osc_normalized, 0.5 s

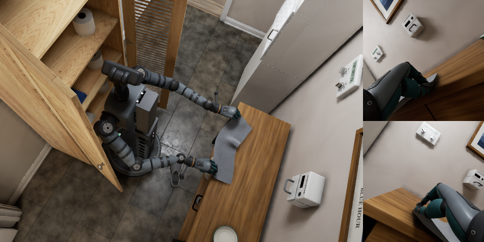R -606 -312 862, -75 -15 -65, -65 -2 76, 0, tips 23 35 126, 18 52 126, 6 45 62, -10 43 56, -22 42 51. L -590 96 834, -74 -10 -66, 65 12 -75, 3, tips 15 -34 126, 21 -52 126, 4 -53 127, -13 -54 122, -28 -50 109. Camera -346 549 2402, 4 -39 -92, -91 -39 13

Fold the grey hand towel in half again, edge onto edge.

[0.102, -0.018, -0.167, 0.135, -0.018, 0.074, 1.00, 0.000, 0.000, 0.000, 0.000, 0.000, 0.000, 0.000, 0.000, 0.000, 0.000, 0.000, 0.000, 0.000, 0.000, 0.000, -0.005, 0.139, -0.007, -0.030, -0.023, -0.045, 1.00, -0.003, -0.011, -0.005, 0.000, 0.000, 0.000, 0.000, 0.000, 0.000, 0.000, 0.006, 0.004, 0.000, 0.000, 0.000]
